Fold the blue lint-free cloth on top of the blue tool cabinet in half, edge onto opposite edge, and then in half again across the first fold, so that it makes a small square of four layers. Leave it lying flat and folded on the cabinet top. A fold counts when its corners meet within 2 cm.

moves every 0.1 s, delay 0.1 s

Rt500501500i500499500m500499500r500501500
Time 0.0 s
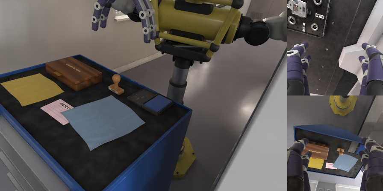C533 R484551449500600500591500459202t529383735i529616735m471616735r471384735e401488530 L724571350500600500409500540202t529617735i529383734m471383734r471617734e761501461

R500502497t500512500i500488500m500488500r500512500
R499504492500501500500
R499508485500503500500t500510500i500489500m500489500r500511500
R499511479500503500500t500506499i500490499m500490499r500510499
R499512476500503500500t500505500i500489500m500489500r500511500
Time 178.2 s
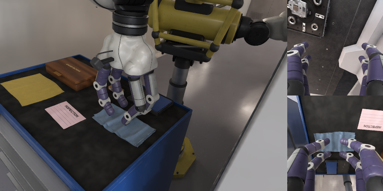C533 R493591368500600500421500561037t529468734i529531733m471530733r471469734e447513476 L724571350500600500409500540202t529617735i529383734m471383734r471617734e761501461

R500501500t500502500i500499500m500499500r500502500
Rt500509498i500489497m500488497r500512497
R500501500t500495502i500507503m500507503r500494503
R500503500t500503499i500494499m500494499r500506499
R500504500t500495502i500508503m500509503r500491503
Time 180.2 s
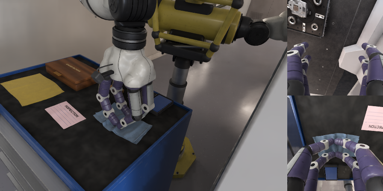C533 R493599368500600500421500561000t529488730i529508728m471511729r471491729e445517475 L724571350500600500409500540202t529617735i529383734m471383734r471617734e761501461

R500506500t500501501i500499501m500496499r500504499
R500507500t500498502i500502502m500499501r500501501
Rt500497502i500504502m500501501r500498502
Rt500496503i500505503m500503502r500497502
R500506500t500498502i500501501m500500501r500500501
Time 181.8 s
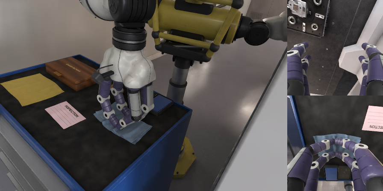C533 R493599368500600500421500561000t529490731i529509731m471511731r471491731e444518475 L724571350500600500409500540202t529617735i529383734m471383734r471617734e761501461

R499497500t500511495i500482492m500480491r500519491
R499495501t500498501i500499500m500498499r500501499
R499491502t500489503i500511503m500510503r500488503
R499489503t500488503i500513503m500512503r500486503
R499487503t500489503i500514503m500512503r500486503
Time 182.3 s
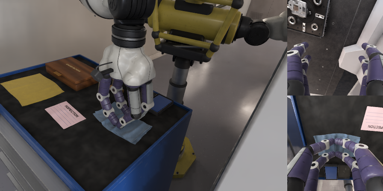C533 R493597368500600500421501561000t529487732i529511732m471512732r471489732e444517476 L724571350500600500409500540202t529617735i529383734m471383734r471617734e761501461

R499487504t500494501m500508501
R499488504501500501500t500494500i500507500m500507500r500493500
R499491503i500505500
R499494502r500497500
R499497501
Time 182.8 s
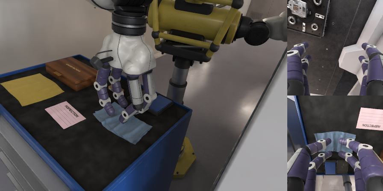C533 R492591370499600500421500561028t529473734i529527734m471527734r471473734e443514477 L724571350500600500409500540202t529617735i529383734m471383734r471617734e761501461

hold
hold
hold
R501506500
R502511500
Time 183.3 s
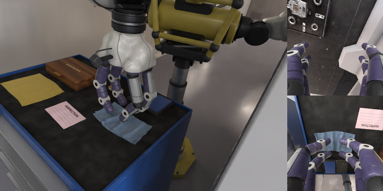C533 R492590370499600500421499561031t529472734i529528734m471528734r471472735e443514477 L724571350500600500409500540202t529617735i529383734m471383734r471617734e761501461

R503516500e498503501
R504516500499500500500
R502513501
R500509501499500501500
R500506500
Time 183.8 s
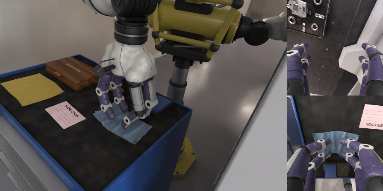C533 R494597370499600500421499561031t529472734i529528734m471528734r471472735e442516477 L724571350500600500409500540202t529617735i529383734m471383734r471617734e761501461

R500504500
hold
Rt500497500i500503500m500503500r500496500
Rm500504500r500495500
Rm500504501r500495501
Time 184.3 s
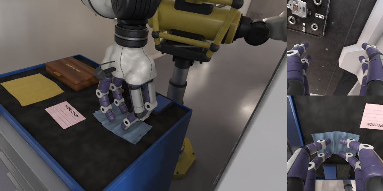C533 R493598371499600499421500561031t529472734i529528734m471528734r471472734e442516477 L724571350500600500409500540202t529617735i529383734m471383734r471617734e761501461

Rm500504501r500495501
Rt500497500i500503500m500506501r500493501
Rm500507501r500493501
Rt500495500i500505500m500509501r500491501
Rm500508501r500492502
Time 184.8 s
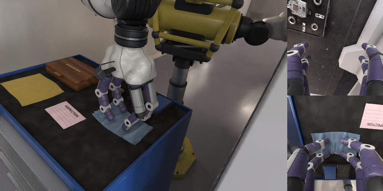C533 R493598371499600499421500561040t529467734i529532734m471533734r471466734e442516477 L724571350500600500409500540202t529617735i529383734m471383734r471617734e761501461

Rt500495501i500505501m500509501r500490502
Rt500497500i500504500m500508500
Rt500495500i500505500m500509500r500489501
Rm500508501
Rm500506501r500490501
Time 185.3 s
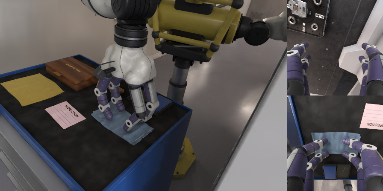C533 R493598371499600499421500561053t529461734i529539734m471543734r471460734e442516477 L724571350500600500409500541202t529617735i529383734m471383734r471617734e761501461

Rm500504501
Rm500503501
Rt500501500i500499500r500495501
R500502499t500504499i500495499m500496499r500503500
R500499499500500500500t500507498i500490497m500491498r500509498
R499495499t500510497i500485496m500485497r500515497
R498489499500500499500t500515496i500478494m500477494r500523494
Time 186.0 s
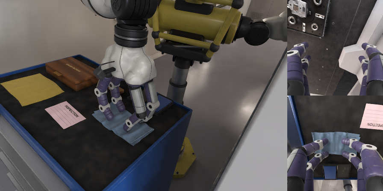C533 R493598370499600499421500561044t529464733i529534733m471538733r471463733e442516477 L724571350500600500409500540202t529617735i529383734m471383734r471617734e761501461

R498485499i500484496m500483496r500517496
R498486499501500500500t500496502i500505503m500504502r500496502
R498489499t500491504i500511505m500511505r500489505
R498492499t500492504i500515505m500511505r500488505
R498495499
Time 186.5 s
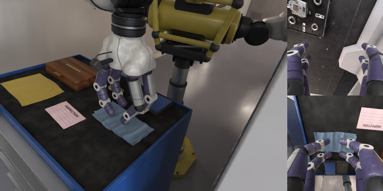C533 R492591370500600500421500561034t529468733i529527733m471531733r471471733e443515477 L724571350500600500409500540202t529617735i529383734m471383734r471617734e761501461

R499497500i500504501r500498501
R500499500
hold
Rt500505498i500493498m500493498r500507498
Rt500503500i500497500m500498500r500502500
Rt500507498i500490497m500490497r500510497
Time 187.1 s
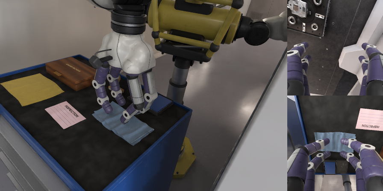C533 R492590370500600500421500561039t529468734i529532734m471532734r471469734e444514477 L724571350500600500409500540202t529617735i529383734m471383734r471617734e761501461

Rt500498501i500502501m500502501r500499501
Rt500499501i500502501m500502501r500498501
Ri500504502m500504502r500496502
Rt500504499i500495499m500495499r500505499
Rt500501500i500500501m500499500r500501500
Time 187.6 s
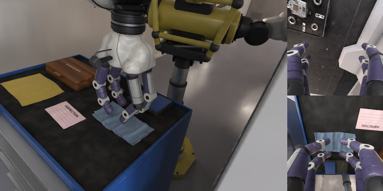C533 R492590370500600500421499561034t529470734i529529734m471530734r471471734e444514477 L724571350500600500409500540202t529617735i529383734m471383734r471617734e761501461

Rt500506499i500492498m500492498r500508498
Rt500499501i500502501m500502501r500498501
hold
hold
R500504500500502500500t500498500i500503500m500503500r500496500
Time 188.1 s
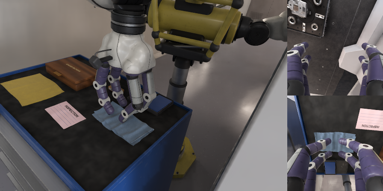C533 R492590370500600500421499561029t529473734i529527734m471527734r471474734e444514477 L724571350500600500409500540202t529617735i529383734m471383734r471617734e761501461

R500508501500504500500t500498500i500502500m500502500r500497500
R499512501500505500500e496501503
R499512501500504500500
R500511501500502500500
R500510500
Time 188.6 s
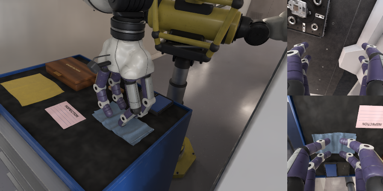C533 R492595370499600500425499566034t529470735i529529734m471529734r471470734e443515477 L724571350500600500409500540202t529617735i529383734m471383734r471617734e761501461

R500508500
R500506500
hold
hold
hold
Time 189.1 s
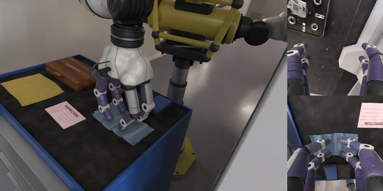C533 R492598370500600500425499566034t529470735i529529734m471529734r471470734e442517477 L724571350500600500409500540202t529617735i529383734m471383734r471617734e761501461

R500502500
R500504500
R500505500
R500506500
hold
Rt500502501i500498501m500499501r500501501
Rt500505500i500496500m500496500r500504500
hold
Rt500504500i500496500m500495500r500505500
Rt500506498i500490497m500491497r500509497
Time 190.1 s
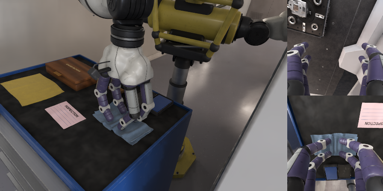C533 R492598370500600500425500566027t529474734i529527734m471527734r471473734e442517477 L724571350500600500409500540202t529617735i529383734m471383734r471617734e761501461

Rt500515494i500478492m500479492r500521492
Rt500521491i500470487m500471487r500529487
R500504500t500519492i500473487m500473488r500527488
R500503500t500516494i500478490m500477490r500522490
R499505500r500522490
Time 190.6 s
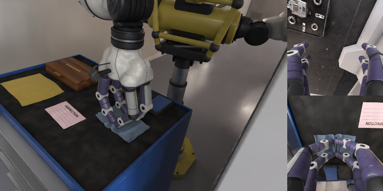C533 R492600370500600500425500566000t529487730i529511729m471512729r471488729e442517477 L724571350500600500409500540202t529617735i529383734m471383734r471617734e761501461

Ri500477490m500477490r500523490
R499506501t500516493i500476489m500477489r500524489
Rt500517493m500476489
Rr500524489
hold
Rt500517492i500475488m500475488r500525488
Rt500518492
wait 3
Ri500474488
R500500500500500500500r500525488
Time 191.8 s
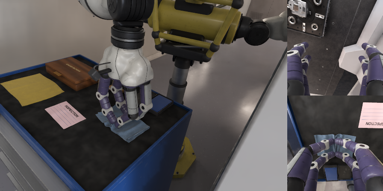C533 R492599370500600499425500566000t529488731i529511730m471512730r471489730e441517477 L724571350500600500409500540202t529617735i529383734m471383734r471617734e761501461

Rt500514494i500480491m500480491r500520491
R499501500501501500500t500502499i500496498m500496499r500504499
Rt500492502i500509503m500508503r500491503
Rt500490503i500512504m500511504r500489504
Rt500489503i500514504m500513504r500487504
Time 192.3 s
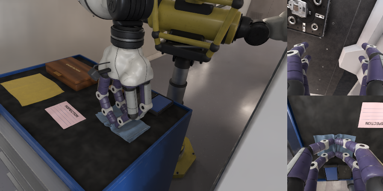C533 R492599370500600500425500567003t529485732i529513732m471514732r471486732e441517477 L724571350500600500409500540202t529617735i529383734m471383734r471617734e761501461

Rt500489503i500513503m500513504r500488504
R500502500t500490502i500512502m500512503r500488503
Rt500492501m500510502r500490502
Ri500506501m500508501r500492501
Rt501495500i500506501m500508501r500492501
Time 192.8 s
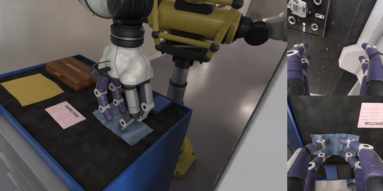C533 R492598370500600500425500567033t529470735i529529735m471528735r471472735e442517477 L724571350500600500409500540202t529617735i529383734m471383734r471617734e761501461

Ri500505500m500507501r500493501
R500503500t500495500i500508500m500509501r500491501
hold
R500502500t500495500i500508501m500510501r500490501
hold
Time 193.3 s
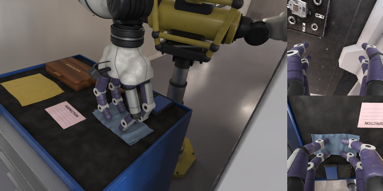C533 R492598370500600500425500567044t530465735i529535735m471533735r471467735e442517477 L724571350500600500409500540202t529617735i529383734m471383734r471617734e761501461

Rt500496499i500505500m500509500r500491500
Rm500507500
R500502498500499500500t500502499i500498499m500498499r500502499
R502502495500498500500t500511498i500486497m500485497r500515497
R503502492500497500500t500519495i500473492m500472492r500528492
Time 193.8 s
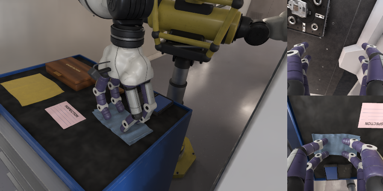C533 R492598370500600500425500566050t530462734i529538734m471539734r471462734e442517477 L724571350500600500409500540202t529617735i529383734m471383734r471617734e761501461

R504501491500496500500t500524492i500465487m500464487r500536487
R504500491500496500500t500516495i500477492m500476492r500523492
R502497494499497501500t500486505i500520507m500520507r500480507
R500494498t500479507i500530510m500526509r500473509
R498488501499496500500t500479506i500530509m500529508r500471508
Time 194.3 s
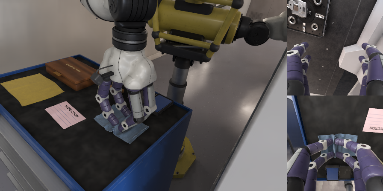C533 R494598366500600500421500561017t530476731i529518730m471520730r471480730e447519474 L724571350500600500409500540202t529617735i529383734m471383734r471617734e761501461

R496483503500491500500t500494501i500510502m500510502r500490502
R495484505500486500500t500501500i500499500m500500499r500501500
R494488506500483500500t500505500i500494499m500494499r500506499e494493505
R492493506500482500500t500505499i500492498m500492498r500507498e492495505
R491497506500482500500t500502500i500497500m500498500r500503500e490499505
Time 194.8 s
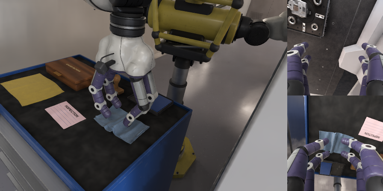C533 R491591368500600500409500542043t530466735i529535735m471535734r471465735e445516476 L724571350500600500409500540202t529617735i529383734m471383734r471617734e761501461

R492500507501482500500t500504499i500495499m500496499r500505499e490501506
R492501507501482500500t500510497i500487496m500488496r500514496
R492499506501482500500t500504500i500497500m500496500r500504500
R492499507501483500500t500504499i500493499m500493499r500507499
R492500507500483500500t500497502i500505503m500504503r500495503
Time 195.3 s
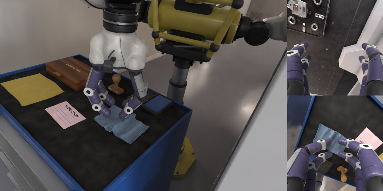C533 R487590371500600500400500508026t530474733i529525732m471526732r471475733e439516478 L724571350500600500409500540202t529617735i529383734m471383734r471617734e761501461

R491500507500482500500
R491500507501482500500
R491500507501482500500e492499505
R491500507501483500500i500501500
R491499508500482500500
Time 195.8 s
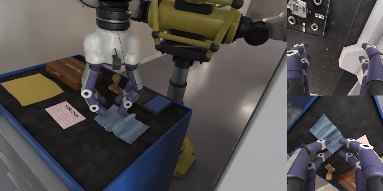C533 R482590375499600500403499474031t530472734i529528735m471529735r471472735e433517481 L724571350500600500409500540202t529617735i529383734m471383734r471617734e761501461

R491500508500482500500
R490500508501482500500
R490500508501482500500
R490501508501482500500e491501506
R490501508501483500500e491500507
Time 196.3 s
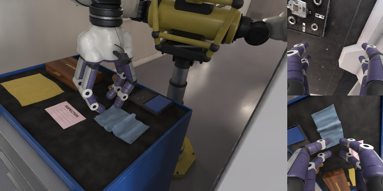C533 R477590379499600499418499442032t530472734i529529735m471529735r471471735e426518485 L724571350500600500409500540202t529617735i529383734m471383734r471617734e761501461

R490499508501483500500e491501507
R491500508501484500500e492502506
R492500507501487500500
R496500504501492500500
hold
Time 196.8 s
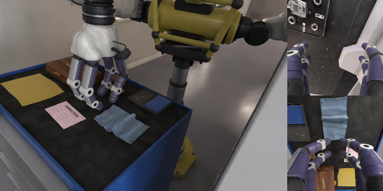C533 R472590383500600500438499421032t530472734i529529735m471529735r471471735e421519489 L724571350500600500409500540202t529617735i529383734m471383734r471617734e761501461

R500500500
hold
Rt500498500i500502500m500502500r500498500
R502499498500504500500
R505498495500509500500t500496500i500503500m500503500r500497500
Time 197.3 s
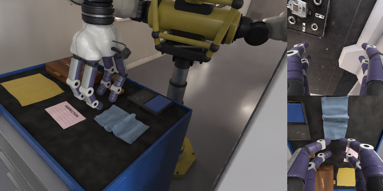C533 R471590383500600500438500421033t530471734i529529735m471530735r471471735e421519489 L724571350500600500409500540202t529617735i529383734m471383734r471617734e761501461

R509496493500514500500i500503500m500503500r500497500
R510495492500517500500t500497500i500504500m500503500r500496500
R510495492499518500500t500497500m500503500
R510496491499518500500e511493494
R510497491499518500500i500501500
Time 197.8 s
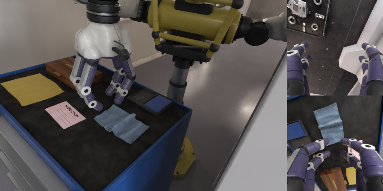C533 R476588379500600500418500442043t530466734i529534735m471534735r471466735e426518486 L724571350500600500409500540202t529617735i529383734m471383734r471617734e761501461

R510497492500518500500m500501500
R510498492500518500500
R510499492499518501500
R510499492499518501500
R511500492499518500500e512495494
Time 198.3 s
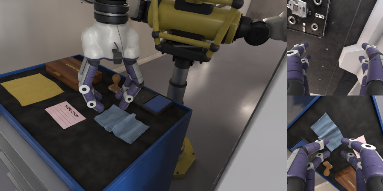C533 R482587375500600501403500474044t530465734i529534735m471535735r471466735e433516482 L724571350500600500409500540202t529617735i529383734m471383734r471617734e761501461

R510500491499517500500
R511500491499517500500
R511501491500518500500
R510502491500518500500
R510502492499517500500
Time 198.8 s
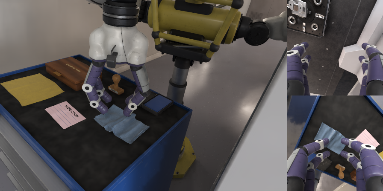C533 R488587370500600501400500508044t530465734i529534735m471535735r471466735e441515478 L724571350500600500409500540202t529617735i529383734m471383734r471617734e761501461

R510501493499518500500
R509501493499518500500e510496496
R507503493499517501500
R506504494499518501500
R505507496499518500500
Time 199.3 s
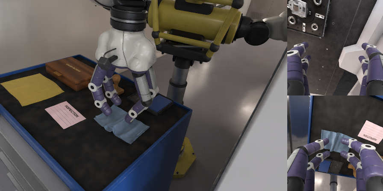C533 R492588367499600500409499541044t530465734i529534735m471535735r471466735e447514475 L724571350500600500409500540202t529617735i529383734m471383734r471617734e761501461

R503514497499516500500
R502521499500513500500
R501522500500508500500
R500516499
R499509500e497501501
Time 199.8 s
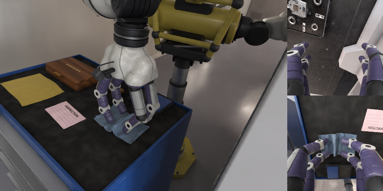C533 R494597366499600500421499562044t530465734i529534735m471535735r471466735e448518474 L724571349500600500409500540202t529617735i529383734m471383734r471617734e761501461

R500506500
R500503500
Rt500498500i500503500m500503500r500496500
Ri500504500
Rm500504500r500495500
Rt500499500i500503500
